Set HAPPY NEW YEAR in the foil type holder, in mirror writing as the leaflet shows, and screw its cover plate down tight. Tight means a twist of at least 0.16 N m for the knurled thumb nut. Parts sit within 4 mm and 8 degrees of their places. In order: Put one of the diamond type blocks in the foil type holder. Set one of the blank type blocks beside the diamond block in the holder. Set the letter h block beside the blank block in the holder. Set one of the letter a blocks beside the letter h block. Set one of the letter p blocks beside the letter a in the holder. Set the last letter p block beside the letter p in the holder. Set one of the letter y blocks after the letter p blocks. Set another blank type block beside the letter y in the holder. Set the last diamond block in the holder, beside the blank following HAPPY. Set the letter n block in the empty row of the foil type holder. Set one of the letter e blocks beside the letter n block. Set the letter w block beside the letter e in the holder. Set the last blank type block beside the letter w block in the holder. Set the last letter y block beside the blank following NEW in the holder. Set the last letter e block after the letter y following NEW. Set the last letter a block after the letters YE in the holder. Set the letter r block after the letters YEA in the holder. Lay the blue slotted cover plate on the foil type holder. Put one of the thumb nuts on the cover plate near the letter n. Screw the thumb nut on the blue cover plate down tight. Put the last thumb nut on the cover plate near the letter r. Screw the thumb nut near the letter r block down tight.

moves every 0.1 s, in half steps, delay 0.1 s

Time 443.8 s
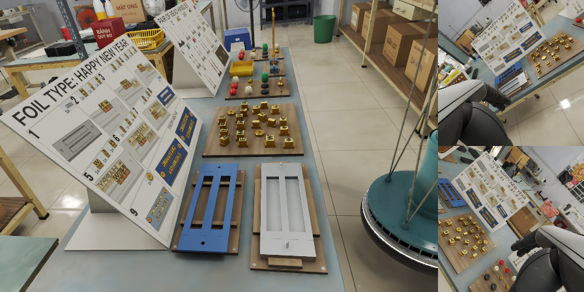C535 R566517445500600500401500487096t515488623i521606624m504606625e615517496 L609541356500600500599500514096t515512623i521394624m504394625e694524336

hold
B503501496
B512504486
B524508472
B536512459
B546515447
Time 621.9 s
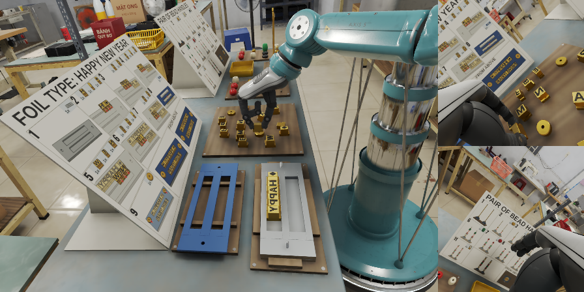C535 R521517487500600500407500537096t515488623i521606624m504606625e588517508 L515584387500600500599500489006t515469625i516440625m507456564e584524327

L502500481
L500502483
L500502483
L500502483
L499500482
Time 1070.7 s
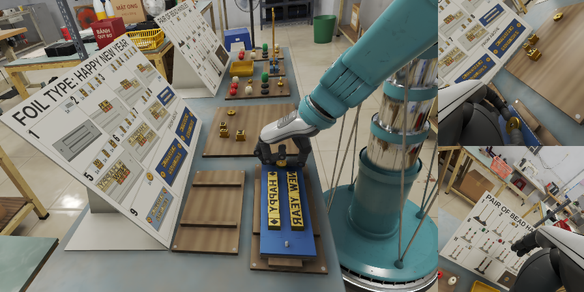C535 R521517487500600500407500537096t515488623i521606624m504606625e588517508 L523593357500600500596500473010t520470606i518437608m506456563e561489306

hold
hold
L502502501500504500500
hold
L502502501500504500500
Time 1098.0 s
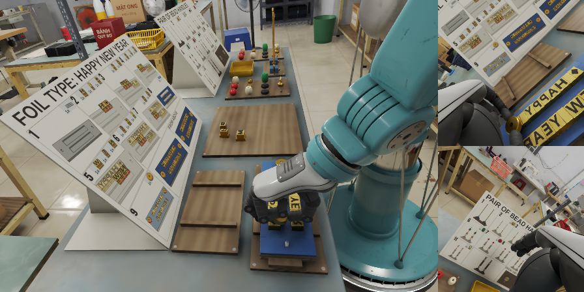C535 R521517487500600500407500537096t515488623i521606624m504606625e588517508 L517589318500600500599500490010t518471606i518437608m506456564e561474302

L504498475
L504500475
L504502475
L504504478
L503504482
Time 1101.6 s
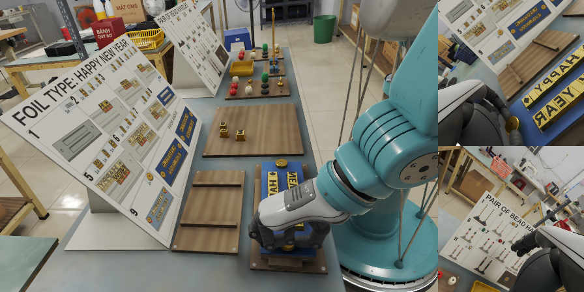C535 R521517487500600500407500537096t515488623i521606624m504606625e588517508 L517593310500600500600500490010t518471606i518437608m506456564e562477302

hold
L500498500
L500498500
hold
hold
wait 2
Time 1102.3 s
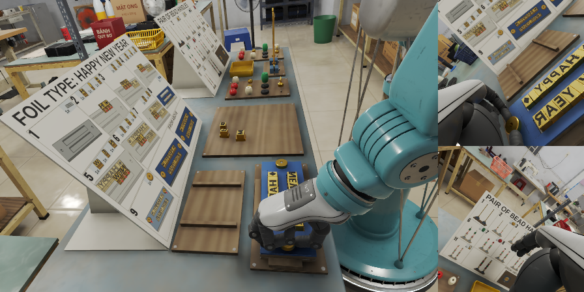C535 R521517487500600500407500537096t515488623i521606624m504606625e588517508 L517593310500600500600500490010t518471606i518437608m506456564e562477302

Lt500498499i500501499m500500501
Lt500502500i500496500m500500502
Lt501503500i500495500m500500503
Lm500500503
Lm500500503
Lt501500500i499500500
hold
Lt501498500i500503500m500500501
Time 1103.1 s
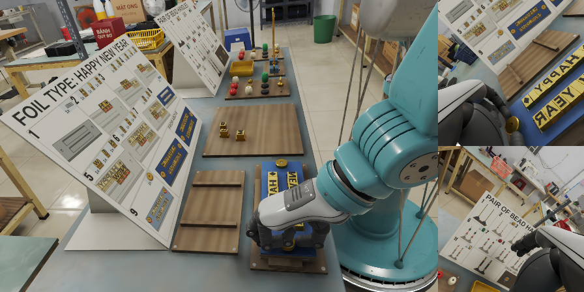C535 R521517487500600500407500537096t515488623i521606624m504606625e588517508 L517593310500600500600500490015t519474606i517432608m506456569e562477302

Lt500495499i501507499m500500501
Lt500493499i501509499m500500501
Lt498494499m500500501
hold
Lt497495498i502505498
Lt496495498i504505498m500500501
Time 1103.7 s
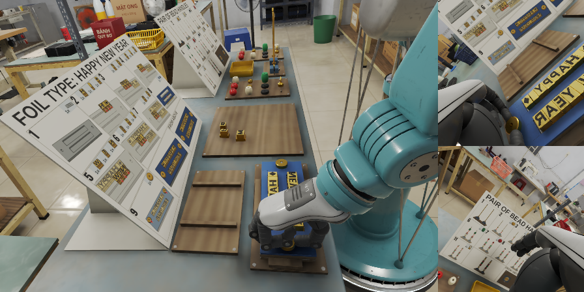C535 R521517487500600500407500537096t515488623i521606624m504606625e588517508 L517593310500600500600500490010t518471607i518437608m506456570e562477302

Lt495494498i505506497
Lt495493498i505507497
Lt495493498
Lt496492499i502507498
Li501507498
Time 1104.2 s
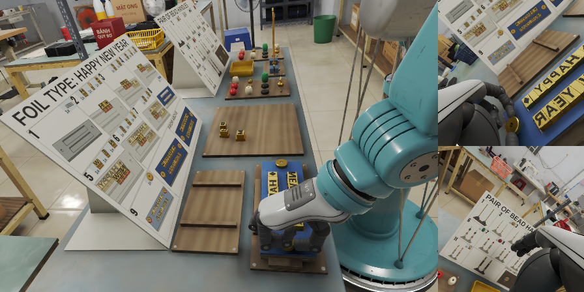C535 R521517487500600500407500537096t515488623i521606624m504606625e588517508 L517593310500600500600500490007t510469606i526438608m506456571e562477302

Lt497498500i503502500
Lt496502499i503498499
hold
Lt501504500i499496500
Lt508504500i493495500
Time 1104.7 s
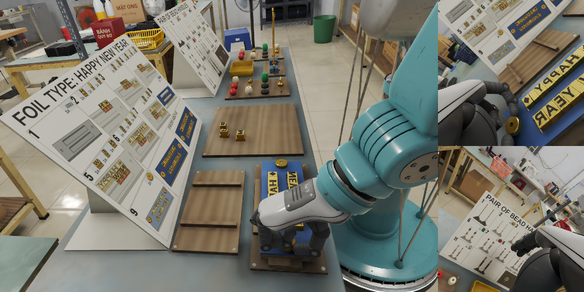C535 R521517487500600500407500537096t515488623i521606624m504606625e588517508 L517593310500600500600500490007t505469606i531438608m506456571e562477302

Lt513504500i488495500
Lt513503500i489497500
Lt508500500i494501500
Lt503496499i498505499
Lt500493499i500508499
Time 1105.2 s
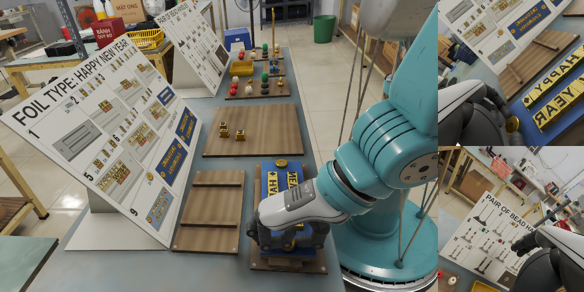C535 R521517487500600500407500537096t515488623i521606624m504606625e588517508 L517593310500600500600500490014t520473606i518433608m506456571e562477302

Lt498494499i501507499
hold
Lt498495499i502505498
Lt497495498i503505498
Lt495494498i504506498
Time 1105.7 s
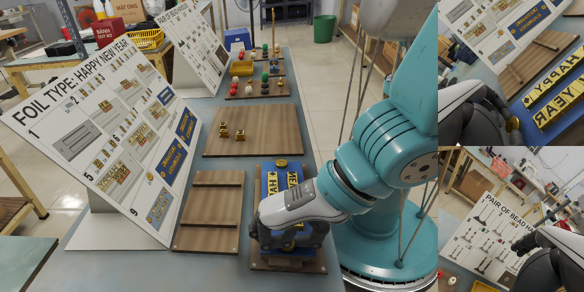C535 R521517487500600500407500537096t515488623i521606624m504606625e588517508 L517593310500600500600500490010t518471607i519437608m506456571e562477302

Lt494493498i504506498
Lt495493498i504507497
Lt496492498i503507497
Li502507498
Lt496498500i502503500
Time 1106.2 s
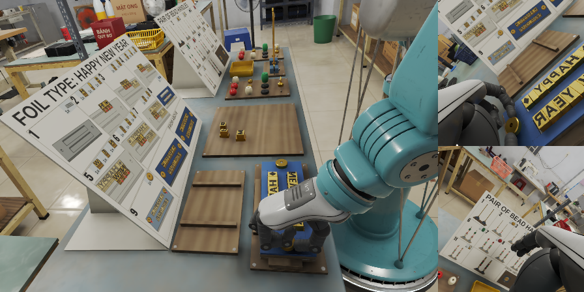C535 R521517487500600500407500537096t515488623i521606624m504606625e588517508 L517593310500600500600500490007t509469606i527439608m506456571e562477302

Lt496500500i502500500
Lt496502500i503497500
L500502500t499503500i501496500
Lt505504500i496495500
Lt511504500i490495500
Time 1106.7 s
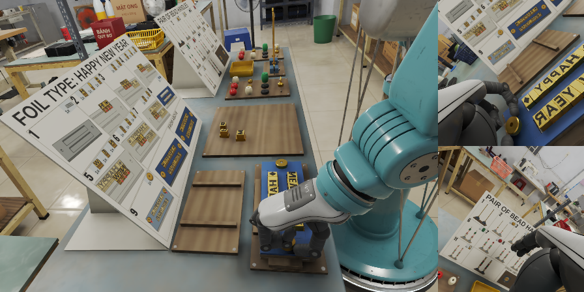C535 R521517487500600500407500537096t515488623i521606624m504606625e588517508 L517593310500600500600500490009t505470606i530436608m506456571e562477302

Lt514503500i488496500
Li491499499
Lt505498499i496504499
Lt501495499i500507499
Lt500493499i501508499
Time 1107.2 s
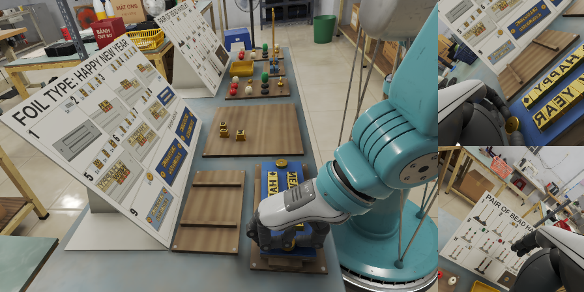C535 R521517487500600500407500537096t515488623i521606624m504606625e588517508 L517593310500600500600500490014t519473606i517433608m506456571e562477302

Lt498494499
Li501505498
Lt497495498i503505498
Lt496495498i504506498
Lt495494498i505506498
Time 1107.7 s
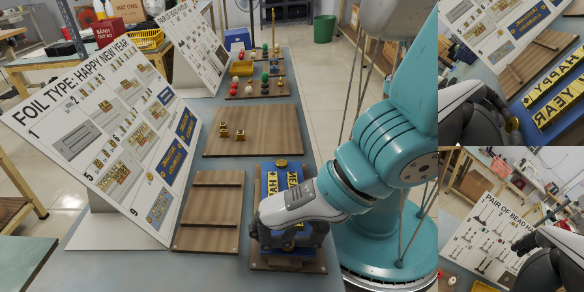C535 R521517487500600500407500537096t515488623i521606624m504606625e588517508 L517593310500600500600500490010t518471607i518437608m506456571e562477302

Lt495493498i504507498
Lt495492498i503507497
Li502507497
Lt498492498
Lt496499500i502501500
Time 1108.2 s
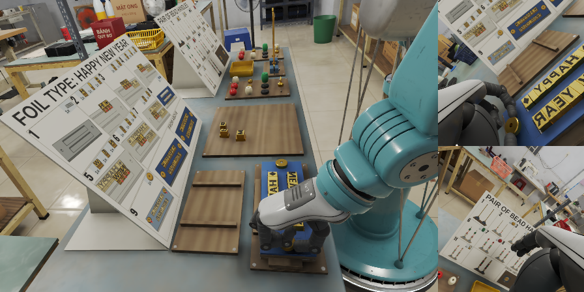C535 R521517487500600500407500537096t515488623i521606624m504606625e588517508 L517593310500600500600500490006t509468606i528439608m506456571e562477302

Lt496502500i503498500
Li502497500
Lt502504500i498495500
Lt509504500i492495500
Lt513504500i488495500
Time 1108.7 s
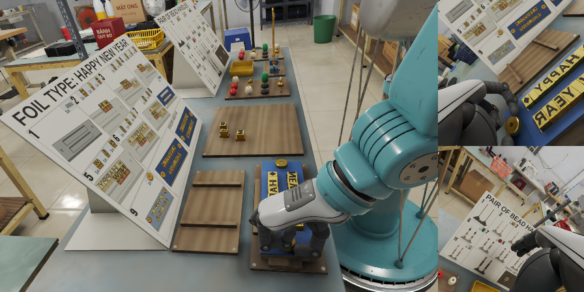C535 R521517487500600500407500537096t515488623i521606624m504606625e588517508 L517593310500600500600500490009t505470606i530437608m506456571e562477302

Lt512502500i490498500
Lt507499499i495502499
Lt503496499i499506499
Lt500493499i500508499
Lt499494499i501507499
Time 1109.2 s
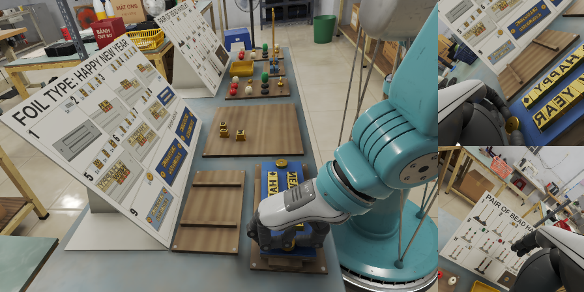C535 R521517487500600500407500537096t515488623i521606624m504606625e588517508 L517593310500600500600500490012t520472606i518435608m506456571e562477302

Lt498495499
Lt497495498i502505498
Lt496495498i503505498
Lt495494498i504506498
Lt494493498i504506497
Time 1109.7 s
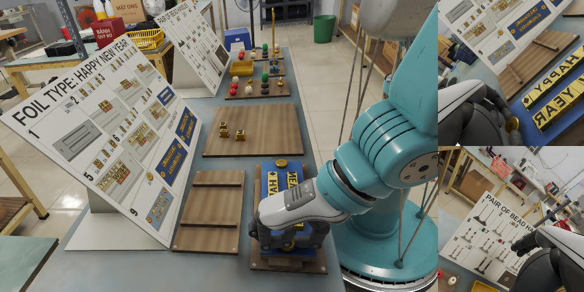C535 R521517487500600500407500537096t515488623i521606624m504606625e588517508 L517593310500600500600500490009t516471606i520437608m506456571e562477302

Lt495493498i504507497
Lt496492498
Li502507498
Lt497498500i503502500
Lt496501500i503499500
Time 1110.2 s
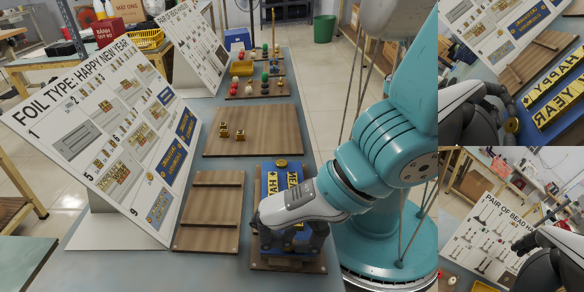C535 R521517487500600500407500537096t515488623i521606624m504606625e588517508 L517593310500600500600500490005t508468606i528440608m506456571e562477302

Lt496502500i502497500
Lt500503500i500496500
Lt506504500i494495500
Lt512504500i489495500
Lt513503500i488497500
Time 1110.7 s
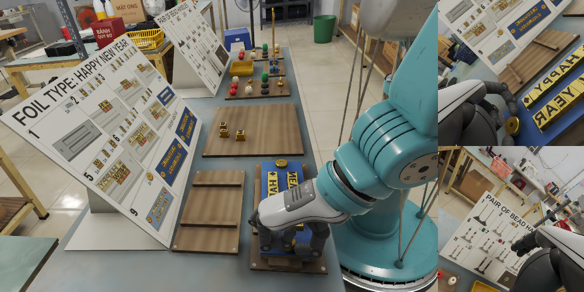C535 R521517487500600500407500537096t515488623i521606624m504606625e588517508 L517593310500600500600500490011t509471606i527434608m506456571e562477302

Lt509501500i493500500
Lt504497499i497504499
Lt501494499i500508499
Lt500493498i501508498
Lt498495499
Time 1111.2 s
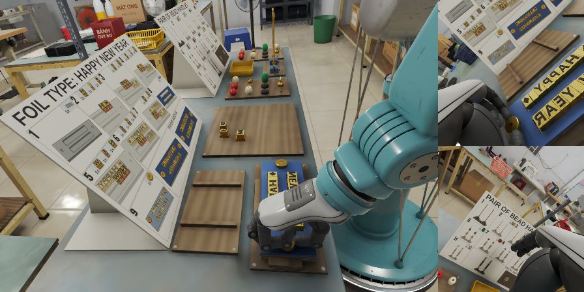C535 R521517487500600500407500537096t515488623i521606624m504606625e588517508 L517593310500600500600500490010t519471606i518436608m506456571e562477302

hold
Lt496495498i502505498
Lt495494498i504506498
Lt494494498i505506498
Lt495493499i505507498
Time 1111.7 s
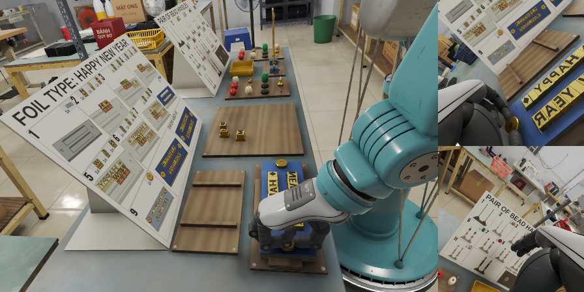C535 R521517487500600500407500537096t515488623i521606624m504606625e588517508 L517593310500600500600500490009t516470606i520437608m506456571e562477302

Lt496492498i504507497
Lt497492498i502507497
Li500507498
Lt496500500i502500500
Lt496503500i503497500
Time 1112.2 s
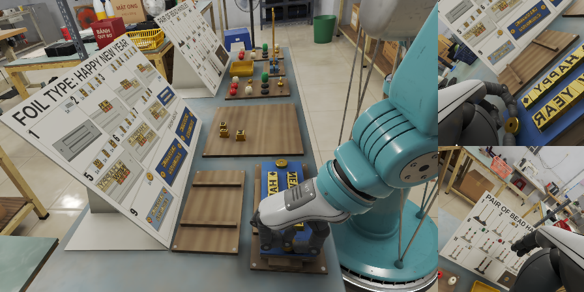C535 R521517487500600500407500537096t515488623i521606624m504606625e588517508 L517593310500600500600500490005t508467606i528440608m506456571e562477302

Lt498503500i502496500
Lt504504500i497495500
Lt510504500i491495500
Lt513503500i487496500
Lt511501500i491499500
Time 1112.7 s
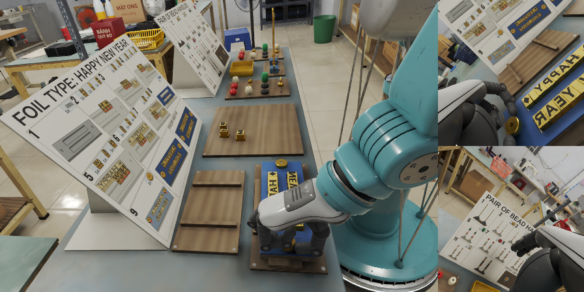C535 R521517487500600500407500537096t515488623i521606624m504606625e588517508 L517593310500600500600500490013t512472606i524433608m506456571e562477302

Lt506498499i496503499
Lt502496499i500507499
Lt500494498i501508498
Lt499494499
Lt498495499
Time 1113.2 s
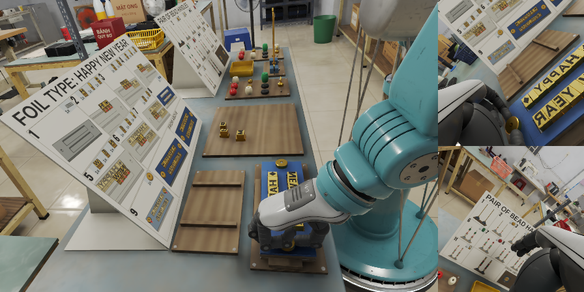C535 R521517487500600500407500537096t515488623i521606624m504606625e588517508 L517593310500600500600500490010t519471606i518437608m506456571e562477302

Lt497495499i502505498
Lt496495498i503506498
Lt495494498i504506498
Lt494493498i504507498
Lt495492498i504507498
Lt496492498i502507498
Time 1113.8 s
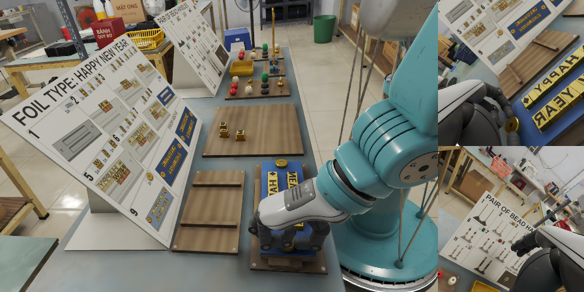C535 R521517487500600500407500537096t515488623i521606624m504606625e588517508 L517593310500600500600500490008t512470606i524438608m506456571e562477302

Li501507498
Lt497498500i503502500
Lt496501500i503498500
Lt496503500
Lt501503499i499495499
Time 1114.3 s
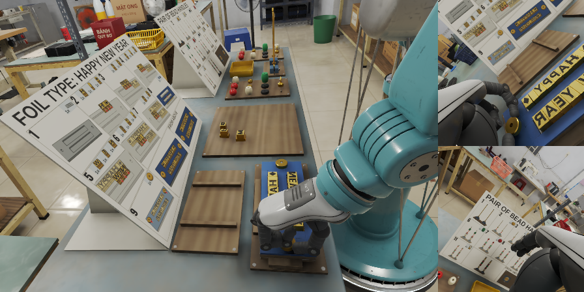C535 R521517487500600500407500537096t515488623i521606624m504606625e588517508 L517593310500600500600500490005t506468607i530439609m506456571e562477302

Lt508504499i494495499
Lt513504500i489495500
Lt513503500i489497500
Lt507500500i493501500
Lt503497499i498505499
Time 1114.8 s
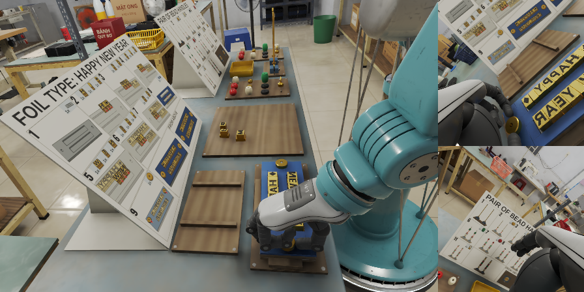C535 R521517487500600500407500537096t515488623i521606624m504606625e588517508 L517593310500600500600500490014t517473606i520432608m506456571e562477302

Lt500494499i500508499
Lt499494499i501507499
hold
Lt498495499i502505498
Lt496495499i503505498
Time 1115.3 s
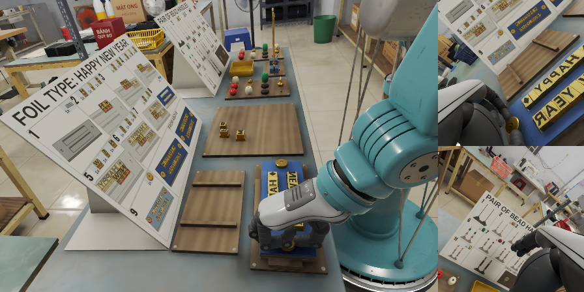C535 R521517487500600500407500537096t515488623i521606624m504606625e588517508 L517593310500600500600500490010t518471606i518437608m506456571e562477302

Lt495494499i504506498
Lt495493498i504506498
Lt495493498i504507498
Lt496492498i503507498
Lt497492498i502507498
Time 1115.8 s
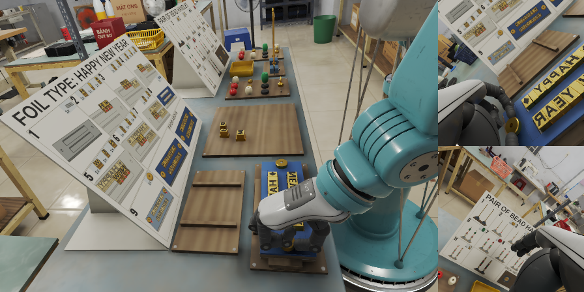C535 R521517487500600500407500537096t515488623i521606624m504606625e588517508 L517593310500600500600500490007t510469607i526439608m506456571e562477302

Lt497497500i503502500
Lt497500500i503499500
Lt496502500i502497500
Lt499503499i501496499
Lt505504499i496495499
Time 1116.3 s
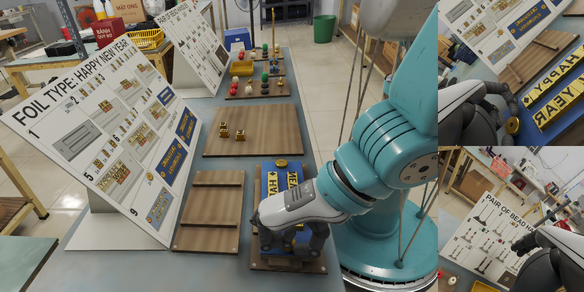C535 R521517487500600500407500537096t515488623i521606624m504606625e588517508 L517593310500600500600500490007t505469606i530438608m506456571e562477302

Lt511504500i490495500
Lt513503500i487496500
Lt510501500i492500500
Lt505498500i497504500
Lt501495499i500507499
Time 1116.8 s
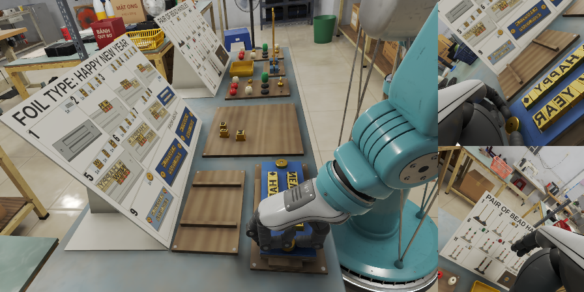C535 R521517487500600500407500537096t515488623i521606624m504606625e588517508 L517593310500600500600500490013t520473606i518434608m506456571e562477302

Lt500493499i501508499
Lt499495499i501506498
Lt498495499
L500502500t497495498i502505498
Lt495494498i503505498
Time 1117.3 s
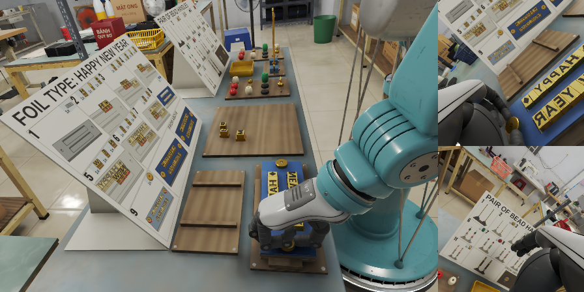C535 R521517487500600500407500537096t515488623i521606624m504606625e588517508 L517593310500600500600500490010t518471606i519437608m506456571e562477302

Lt494494498i504506498
Lt494493498i504507498
Lt495493498i504507497
Lt497492498i503508497
Li501507498
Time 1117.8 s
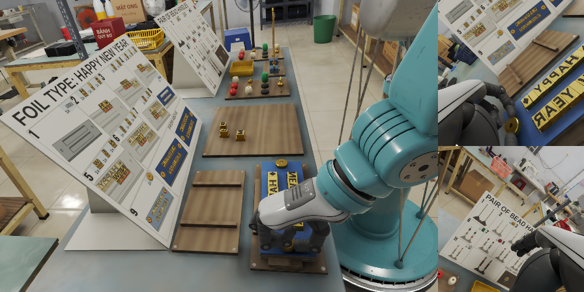C535 R521517487500600500407500537096t515488623i521606624m504606625e588517508 L517593310500600500600500490007t510469606i526439608m506456571e562477302

Lt497499500i502501500
Lt495502500i502497500
Lt497503500
Lt502504500i498495500
Lt509504500i492495500
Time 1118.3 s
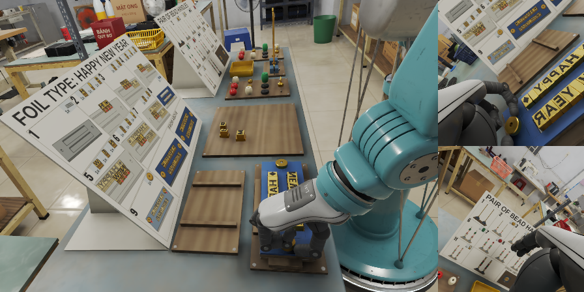C535 R521517487500600500407500537096t515488623i521606624m504606625e588517508 L517593310500600500600500490009t505470606i530437608m506456571e562477302

Lt513503500i488495500
Lt512502500i490498500
Lt507499499i495502499
Lt503496499i499506499
Lt500493499i500508499
